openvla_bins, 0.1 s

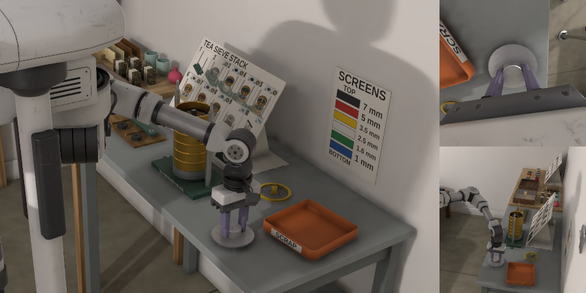R 33 197 1655, -5 89 46, -82 22 -53, 39. Base. Camera 959, 5 -89 -46

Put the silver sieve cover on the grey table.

128 128 128 128 128 128 141 128 128 128
